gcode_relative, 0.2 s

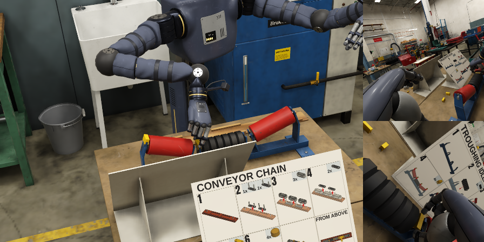R 511 -395 118, -9 -28 -96, 94 -35 1, 21, tips 15 23 124, 15 72 125, 7 45 63, -10 42 56, -22 42 51. L 655 161 336, -9 -62 -78, -50 71 -50, 96, tips 15 12 123, 21 -106 124, 4 -106 125, -13 -107 122, -28 -104 102. Camera 1650 -1204 1079, -71 47 -53, 58 81 -7

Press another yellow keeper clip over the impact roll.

T1 G91 G1 X0.0 Y0.0 Z0.0 A0.0 B0.0 C0.0 S30.4
T1 M100 (thumb) 0.0 -4.6 -0.1
T1 M100 (index) 0.0 4.8 -0.1
T1 M100 (middle) 0.0 -1.0 6.1
T1 M100 (ring) -0.3 -0.8 3.7
T1 M100 (little) -0.6 -0.6 2.8
